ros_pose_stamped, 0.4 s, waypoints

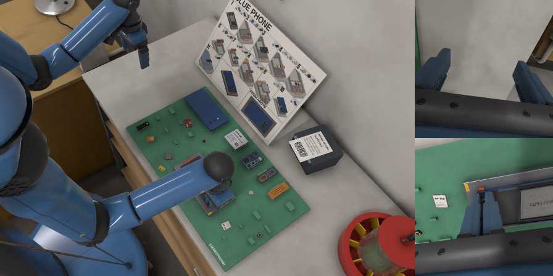R 426 -306 42, 0 0 -100, 6 100 0, 7. L 520 215 131, 1 0 -100, 0 100 0, 94. Base. Camera 125 -563 1069, 35 36 -86, 78 -63 6
right_pose: {position: {x: 0.4259, y: -0.3062, z: 0.0421}, orientation: {x: -0.031, y: -1.000, z: 0.000, w: 0.001}}
right_gripper: {position: 0.0068}
left_pose: {position: {x: 0.5204, y: 0.2154, z: 0.1314}, orientation: {x: 0.000, y: 1.000, z: 0.001, w: 0.007}}
left_gripper: {position: 0.0940}
base: {forward: 0.0000, left: 0.0000, turn_left: 0.000}

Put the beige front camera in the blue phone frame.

right_pose: {position: {x: 0.4259, y: -0.3061, z: 0.0421}, orientation: {x: -0.035, y: -0.999, z: 0.003, w: 0.000}}
right_gripper: {position: 0.0218}
left_pose: {position: {x: 0.5204, y: 0.2151, z: 0.1321}, orientation: {x: 0.000, y: 1.000, z: 0.000, w: 0.000}}
base: {forward: 0.0002, left: 0.0000, turn_left: -0.001}
